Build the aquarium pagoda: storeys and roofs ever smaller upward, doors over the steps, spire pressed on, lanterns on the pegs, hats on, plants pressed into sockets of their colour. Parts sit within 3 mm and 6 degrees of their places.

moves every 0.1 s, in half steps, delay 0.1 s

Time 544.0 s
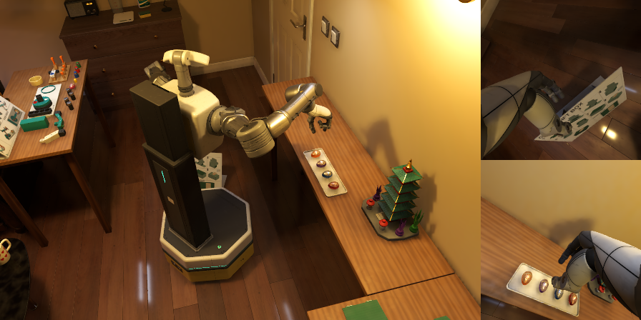C542 R568752568500600500599500513018t515526634i517575635m507547580r489544571e498693490 L388898753485587453473450417055t513485634i525414636m506413636r489413631e358762740

R498542499e502544501 L500542500e500546500
R498540499e502544501 L500542500e502544501
R499538497e502544501 L500538500e502540501
R499532497e503544499 L501530498e499532502
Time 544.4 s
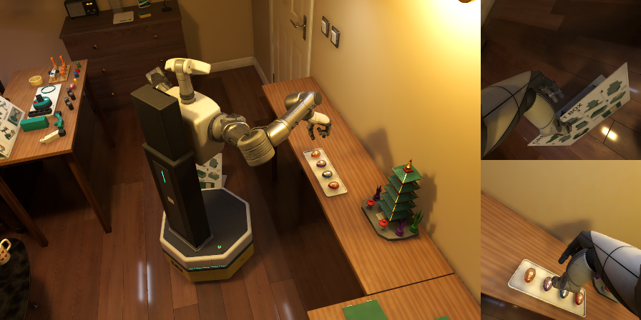C542 R568761569500600500599500513018t515526634i517575635m507547580r489544571e498703490 L388908753485587453473450417055t513485634i525414636m506413636r489413631e358771740

R499518497e502530501 L499516497e499518502
L498504499
hold
hold
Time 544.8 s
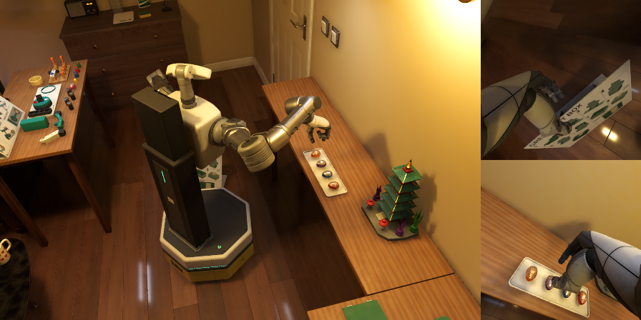C542 R568764568500600500599500513018t515526634i517575635m507547580r489544571e498709489 L387911753485587453473450417055t513485634i525414636m506413636r489413631e358775740

hold
hold
L497516501500494500500t501497500i500504500m500504500r500503500
L495534502500490500500t501493500i500507500m500507500r500507500
L492548503500486500500t502490500i500510500m500510500r500510500
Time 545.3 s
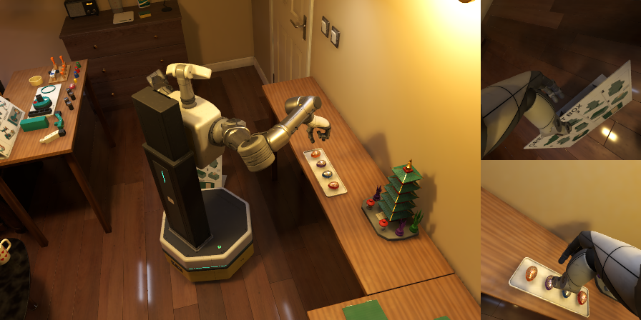C542 R568765568500600500599500513018t515526634i517575635m507547580r489544571e498709489 L388912753486587452475450417054t513484634i525414636m506414636r489413631e358777740

L493558501500484500500t502490500i500505500m500506500r500506500
L491564490502488501500t500497500i500505500m500506500r500505500
L490564476t500498500i500504500r500504500
L493556471503498499500t500497499i500504499m500502499
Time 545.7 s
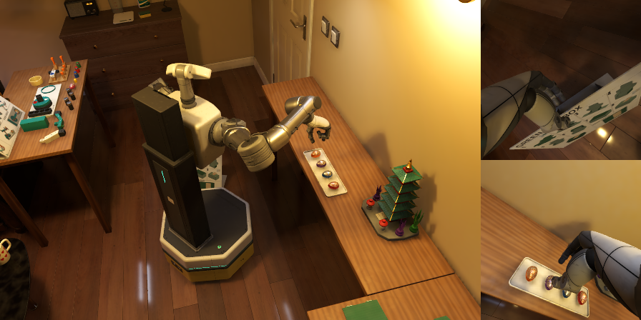C542 R568765568500600500599500513018t515526634i517575635m507547580r489544571e498709489 L386924753490586450483449415034t515474634i525423636m506424636r489423631e359789736

L494548474t501484496i499509497m500505498
L496538479t500499500i501500500m501500500
L495528485t500497500i500502500m500502500
L498514490t499507502i501496502m500498501
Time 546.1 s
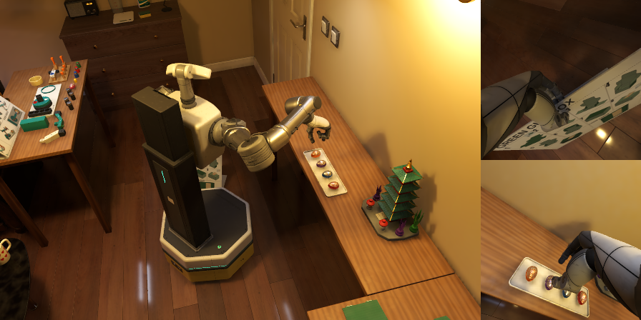C542 R568765568500600500599500513018t515526634i517575635m507547580r489544571e498709489 L385935747491586451484450415019t516465632i524431634m506428634r489426631e359799731

L499504497
hold
Li500499500
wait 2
Lt501496500i500505500m500504500r500503500
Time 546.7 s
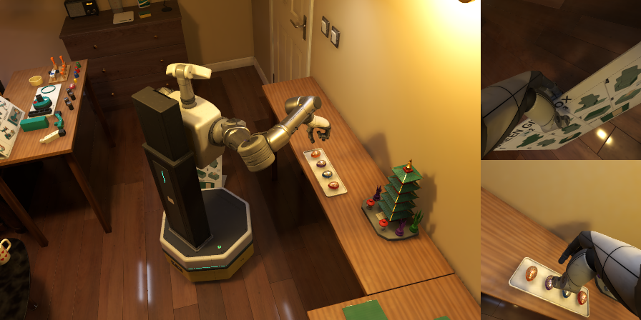C542 R568765568500600500599500513018t515526634i517575635m507547580r489544571e498709489 L385937746491587451484450415029t515472634i525427636m506427635r489426631e360801730

Lt501495500i500506500m500505500r500505500
Li500506500m500505500r500505500
Lt501496500i500506500m500505500r500505500
Li500506500m500505500r500505500
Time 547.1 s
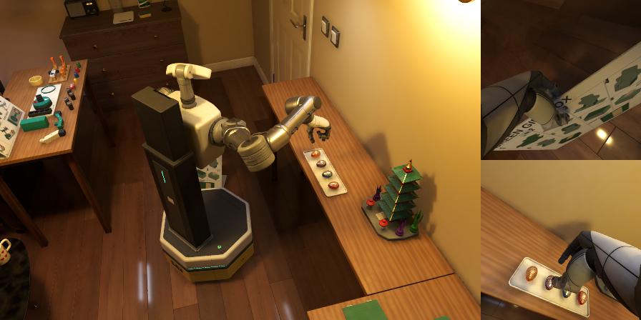C542 R568765568500600500599500513018t515526634i517575635m507547580r489544571e498709489 L385937746491587451484450415019t516467634i525433636m506432635r489431631e360801730

Lt501497500i500506500m500505500r500505500
Lt501496501i500507500m500505500r500505500
Li500507500m500505500r500505500
Lt501495500m500505500r500505500
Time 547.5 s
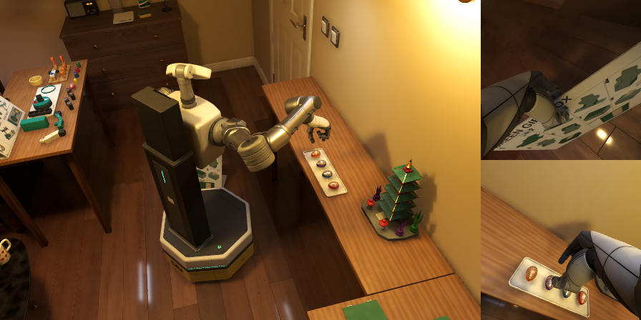C542 R568765568500600500599500513018t515526634i517575635m507547580r489544571e498709489 L385937746491587451484450415007t516463635i525441636m506438636r489437631e360801730

Lt501494500i499503499m500505500r500505500
L499494497t501494500i499501499m500504500r500505500
L498486495t501492498i498507498m500502499r500505500
L499478491t502477490i497516494m500506496r500504498
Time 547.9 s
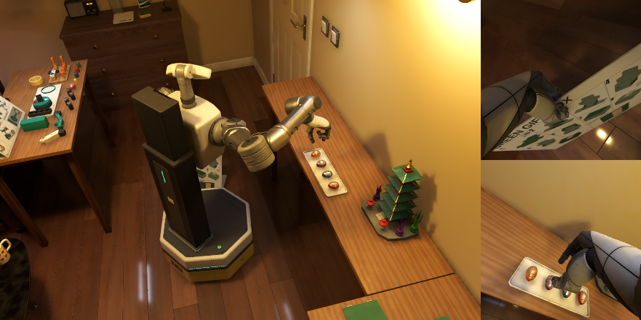C542 R568765568500600500599500513018t515526634i517575635m507547580r489544571e498709489 L385936746491587451484450415000t517459636i525443636m506443636r489443632e360800731

L499468487t505464480i495524489m499511493r500507497
L497456486t505460477i494525487m499511493r500507497e529444536
L498440488t505459477i493525487m499512494r500506497e530432538
L499424491t505460478m500511495r500505498e518420536
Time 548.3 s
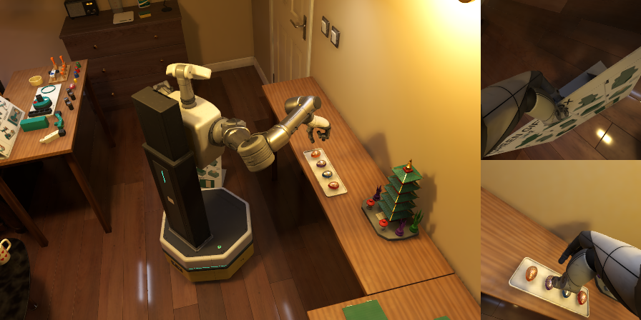C542 R568765568500600500599500513018t515526634i517575635m507547580r489544571e498709489 L384929743491587452483451414000t517458634i525445636m505445634r488446631e364792736

L499412493t505459477i494526487r500503499e480420522
L500404496t505459477m501509495e450420510
L502400496t505459477r501504498e450414505
L504398495t505459477r501505498
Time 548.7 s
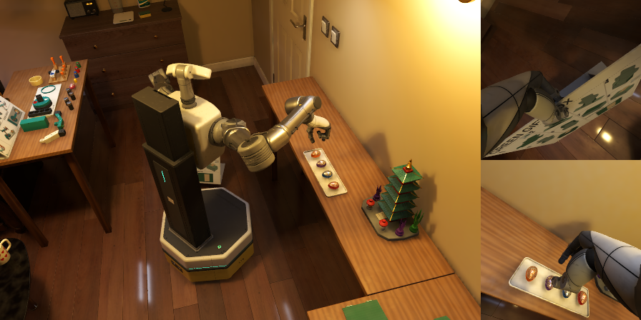C542 R568765568500600500599500513018t515526634i517575635m507547580r489544571e498709489 L384911743491587452484451414000t517458634i525445636m507445635r488445631e361775741

L502400494t505459477
L502400496t505459477
L502400496t505459477
L502400496t505459477i494525487
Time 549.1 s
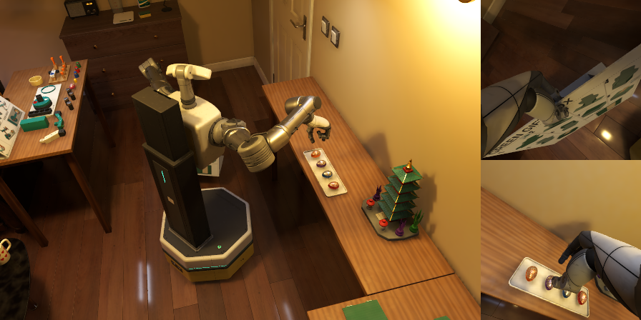C542 R568765568500600500599500513018t515526634i517575635m507547580r489544571e498710489 L384890743491587452484451414000t517458634i525445636m507445635r489446631e351757740

L499400497t505459477
L501400498t505459477e458430472
L501400498t505459477e457434467
L503400499t505459477e449446457
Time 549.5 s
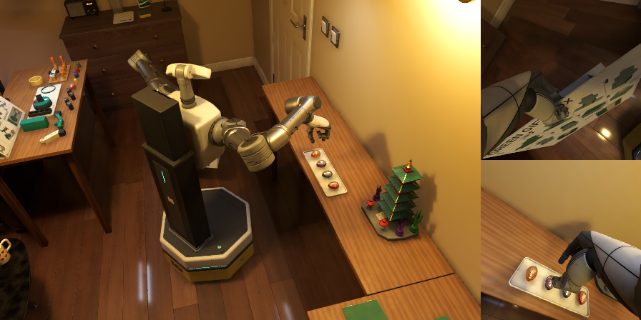C542 R568764568500600500599500513018t515526634i517575635m507547580r489544571e498709489 L384869743491587452484451414000t517458634i525445636m507445635r489446631e341741735

L501402498t505459477e445456451
L500400500t505459477
L500400500t505459477
L500402500t505459477r500505497
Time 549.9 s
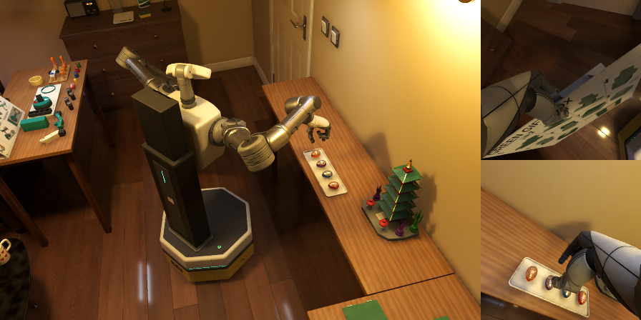C542 R568765568500600500599500513018t515526634i517575635m507547580r489544571e498709489 L384848743491587452484451414000t517458634i525445636m507445635r489446631e330730724

L500400500t505459477
L500400500t505459477
L500400500t505459477i494525488r500504498
L502402501t505459477
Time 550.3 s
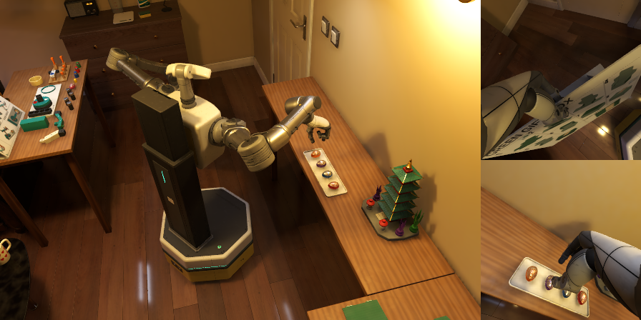C542 R568765568500600500599500513018t515526634i517575635m507547580r489544571e498709489 L384827743491587452484451414000t517458634i525445636m507445634r489446631e320725713

L502400501t505459477e475502466
L500400500t504459477i494524488
L500402500t504459477
L500402500t504459477
